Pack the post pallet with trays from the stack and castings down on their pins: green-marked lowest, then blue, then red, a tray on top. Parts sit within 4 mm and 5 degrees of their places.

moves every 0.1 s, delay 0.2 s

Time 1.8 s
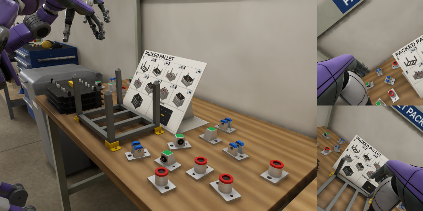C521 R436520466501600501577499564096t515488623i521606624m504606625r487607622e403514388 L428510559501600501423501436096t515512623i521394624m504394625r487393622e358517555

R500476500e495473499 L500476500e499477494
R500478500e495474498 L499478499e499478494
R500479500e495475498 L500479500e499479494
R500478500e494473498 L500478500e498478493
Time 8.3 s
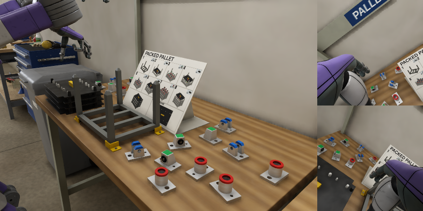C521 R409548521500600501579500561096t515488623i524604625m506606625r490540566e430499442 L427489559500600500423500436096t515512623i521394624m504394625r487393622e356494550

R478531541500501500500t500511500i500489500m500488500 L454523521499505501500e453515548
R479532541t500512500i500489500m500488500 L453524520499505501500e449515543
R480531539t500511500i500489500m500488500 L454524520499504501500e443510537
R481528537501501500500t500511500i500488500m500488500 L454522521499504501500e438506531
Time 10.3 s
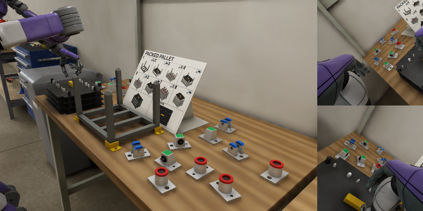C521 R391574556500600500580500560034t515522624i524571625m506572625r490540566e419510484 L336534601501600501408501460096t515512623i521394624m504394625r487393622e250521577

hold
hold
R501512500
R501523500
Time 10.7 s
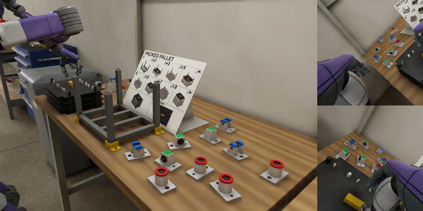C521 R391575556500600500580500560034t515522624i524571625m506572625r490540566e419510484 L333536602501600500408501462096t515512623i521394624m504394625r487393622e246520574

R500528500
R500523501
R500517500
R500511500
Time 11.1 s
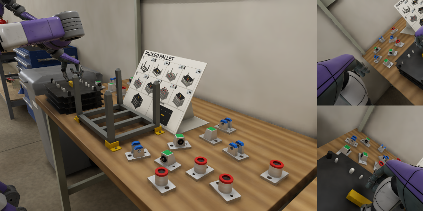C521 R391582556500600500580500560034t515522624i524571625m506572625r490540566e419514485 L333536602501600501408501462096t515512623i521394624m504394625r487393622e246520574

R500506500
hold
hold
hold
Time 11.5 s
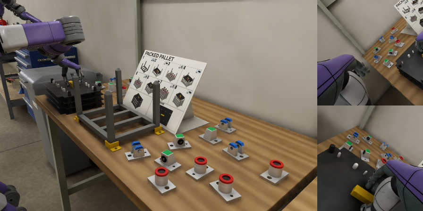C521 R391587556500600500580500560034t515522624i524571625m506572625r490540566e419518485 L333536602501600501408501462096t515512623i521394624m504394625r487393622e246520574

Rt500506500i500495500m500494500
Rt500511500i500490500m500489500
Rt500512500i500489500m500488500
Ri500491500
Rt500503498i500501499m500501499
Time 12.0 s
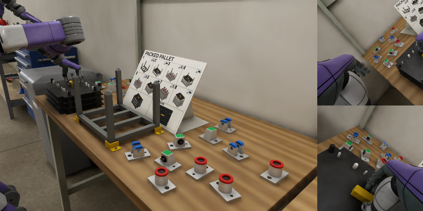C521 R391587556500600500580500560021t515529625i524565625m506564625r490540566e419518485 L333536602501600501408501462096t515512623i521394624m504394625r487393622e246520574

Rt501508496i499500498m500499497r500500497
Rt502515493i499497497m500496496
Ri499495498r500500497
Rt501514496i499493499m499492498r500500497
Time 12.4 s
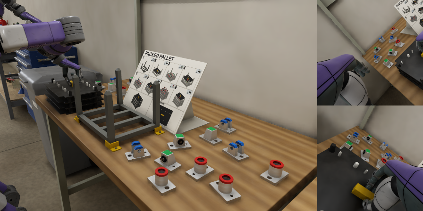C521 R391587556500600500580500560013t515534623i523562624m506562624r490540564e419518485 L333536602501600501408501462096t515512623i521394624m504394625r487393622e246520574

Rt501513496r500500497
Ri499493498r500500497
Rt501515495i499492497m500491496r500500497
hold
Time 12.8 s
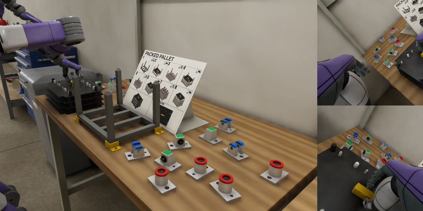C521 R392587556500600500580500560011t515535623i523561625m506561625r490540561e419518485 L333536602501600501408501462096t515512623i521394624m504394625r487393622e246520574

R500493499i499492498m500491497r500501497e500493499
R500481499e500485497
R501466499e501479494
R502455498r500501499e502474490
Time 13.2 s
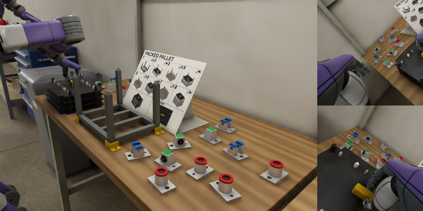C521 R392586556500600500580500560011t515535623i523561625m506561625r490541557e419517485 L333536603501600500408501462096t515512623i521394624m504394625r487393622e246521574

R504451495e503474487
R506449493e503472484
R511455488500499500500e505476480
R517456482e509478472
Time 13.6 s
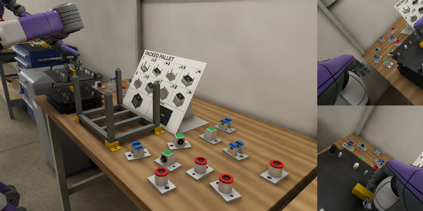C521 R393568554500600500580500560011t515534623i523561625m506560625r490542556e420507482 L333536602501600500408501462096t515512623i521394624m504394625r487393622e246520574

R523464475e512484464
R527473469e515489458
R531482466e516497455
R532488465e515501453
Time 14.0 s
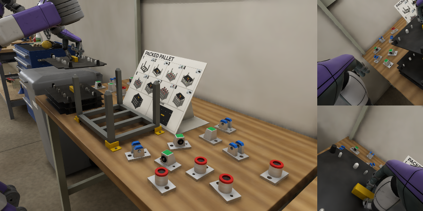C521 R400552546500600500579500561011t515534623i523561625m506560625r490542556e423499471 L333536603501600500408501462096t515512623i521394624m504394625r487393622e246521574

R533492464e513505452
R533495463500499500500e510506449
R533499463e507509450
R534497463e504511451
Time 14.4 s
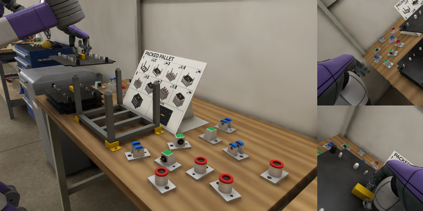C521 R414547531500600501579500561011t515534623i523561625m506560625r490542556e429499451 L333536602501600500408501462096t515512623i521394624m504394625r487393622e246520574

R533499463e501513453
R534500463499500500500e498512452
R533500463e495513455
R532499464e493514456
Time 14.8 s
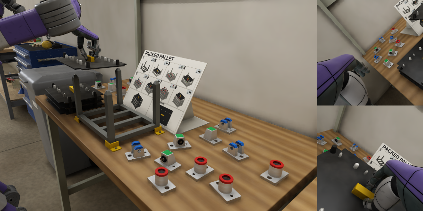C521 R428547516500600500579500561011t515534623i523561625m506560625r490542556e432504430 L333536602501600500408501462096t515512623i521394624m504394625r487393622e246520574

R533500462e490515457
R533499464500499500500e488513460
R533501464e487514464
R532500465e487513468
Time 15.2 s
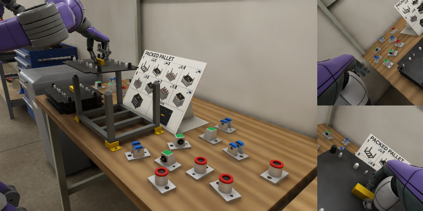C521 R442548500500600500579500562011t515534623i523561625m506560625r490542556e429509412 L333536602501600500408501462096t515512623i521394624m504394625r487393622e246520574

R528503468e488512474
R522506475e490510481
R514507485e493507488
R506503493e497502495
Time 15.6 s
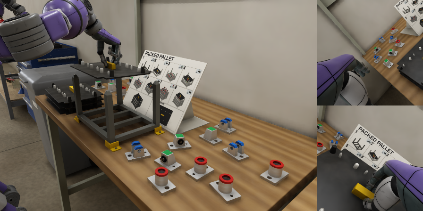C521 R454549486500600500578500562011t515534623i523561625m506560625r490542556e423515399 L333536602501600501408501462096t515512623i521394624m504394625r487393622e246520574

R501499499
Rt500515495m499492495r500501500
hold
hold
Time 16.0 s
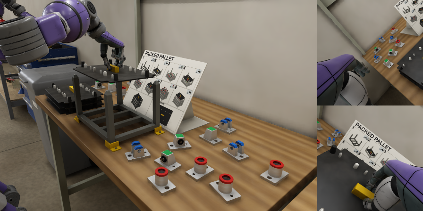C521 R457550484500600500578500562011t515534623i523561625m506560625r490542556e422516396 L333536602501600501408501462096t515512623i521394624m504394625r487393622e246520574

R500502501502499498500
R500506501504498497500
R500511500
R500512499
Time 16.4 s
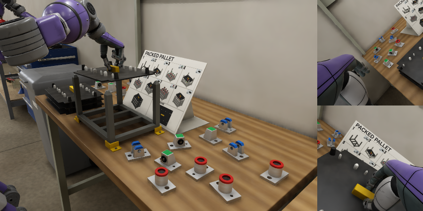C521 R457551484501600501578498563011t515534623i523560625m505560624r490543556e421517395 L333536602501600500408501462096t515512623i521394624m504394625r487393622e246521574

R500512500
R500511500
R499506500
hold
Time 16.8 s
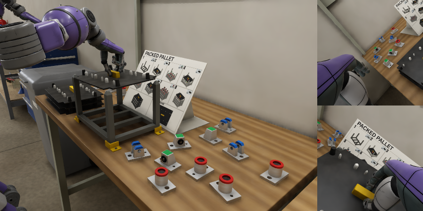C521 R457557484502600503577496564011t515534623i523560625m505560624r490543556e420519394 L333536602501600501408501462096t515512623i521394624m504394625r487393622e246521574

hold
R500499500m500493497
R500501500
R501510500502500503500
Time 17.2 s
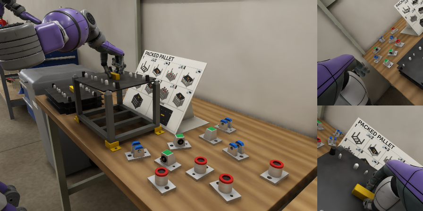C521 R457558484502600503577496564011t515534623i523560625m505560624r490543556e420519393 L333536602501600501408501462096t515512623i521394624m504394625r487393622e246521574

R502520500502500506500
R501531499
R500536500
R499539500501500500500
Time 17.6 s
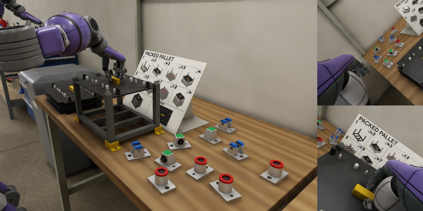C521 R457564484497600505577499564011t515534623i523560625m506560624r490543556e420520393 L333536602501600501408501462096t515512623i521394624m504394625r487393622e246521574

R499538500
R500539500
R500538500
R500539500
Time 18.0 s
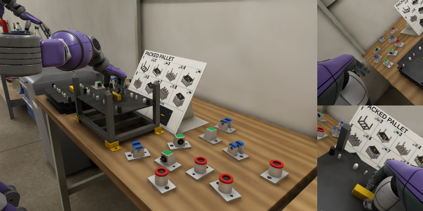C521 R457580484497600506577499564011t515534623i523560625m506560624r490543556e420524393 L333536602501600501408501462096t515512623i521394624m504394625r487393622e246521574

R500538500e505505508
R499528500
R500515500
R499506499t501516495i499491497m500492497
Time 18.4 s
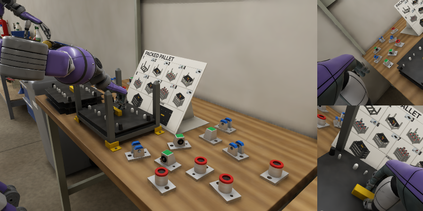C521 R457596484497600505577499564011t515534623i523560625m506560624r490543556e422527395 L333536602501600501408501462096t515512623i521394624m504394625r487393622e246520574

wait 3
Rt500508498i500495499m500496499
R500500500t500500499i499500500m500499500
R500499500t500499500i500501500m500501500
R500497500t500498500i500502500m500502500
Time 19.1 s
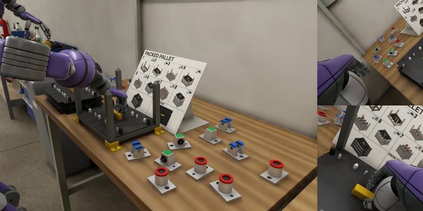C521 R457599484497600506577499564012t515534624i523561625m506561625r490543556e422527396 L333536602501600500408501462096t515512623i521394624m504394625r487393622e246520574

R500489499t500498500i500502500m500502500
R502478497t500498500i500503500m500503500
R507467490t500491500i500508500m500508500r500499504
R514461481499500500500t500486500i500514500m500514500r500498506
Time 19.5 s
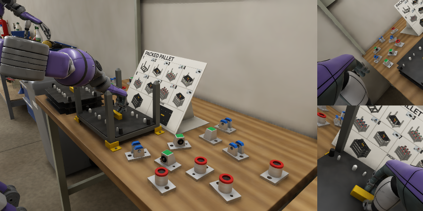C521 R457596484497600506577499564017t514531624i523563625m506563625r490543556e422527395 L333536602501600500408501462096t515512623i521394624m504394625r487393622e246520574

R522469470499499500500t500486500i500513500m500513500r500497507
R529480461499499500500r500499505
R532491456499499500500t501495500r500499504
R533496456499499499500i501501500
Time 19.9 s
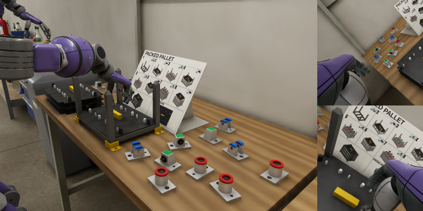C521 R464582474497600505577499564044t514518624i523577625m506577625r490540562e417525389 L333536603501600500408501462096t515512623i521394624m504394625r487393622e246520574

R533500455m500501500r500500502
R533502455498500499500
R533503454
R533503455499499499500
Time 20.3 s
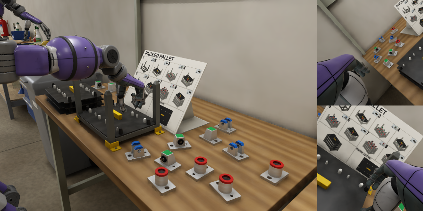C521 R477581456498600504576499565049t515515624i524579625m506579625r490540566e412525383 L333536602501600500408501462096t515512623i521394624m504394625r487393622e246520574

R532503456499499499500
R533504455498499499500
R532505456
R532507456
